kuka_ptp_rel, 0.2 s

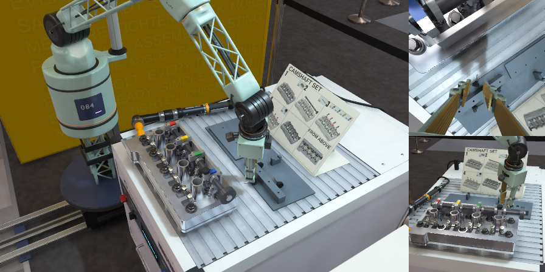R joints -21 59 77 16 50 143, 859 389 84, -14 18 -97, -71 67 23, 40. Torso joints 143. Camera 1572 -217 995, -67 39 -63, 50 87 0

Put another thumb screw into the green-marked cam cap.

PTP_REL {A1 -0.02, A2 0.44, A3 -0.16, A4 0.09, A5 -0.27, A6 -0.10}
